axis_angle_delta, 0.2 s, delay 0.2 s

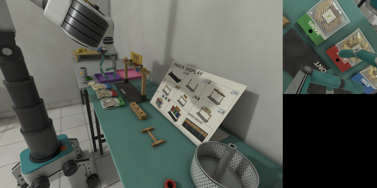R 435 -210 154, 5 -1 -100, -8 100 -2, 58, tips 0 53 155, 23 13 199, -23 13 200. Base. Camera 29 -911 441, 62 65 -45, 74 -67 4

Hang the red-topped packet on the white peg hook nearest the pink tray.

position: -1.8 2.4 -5.9; rotation: 0.06 0.11 -0.99 19.5; gripper: 5.8; thumb: 0.0 0.0 0.0; index: 0.1 0.1 0.0; middle: 0.0 0.0 0.1
base: 0.0 0.0 0.0
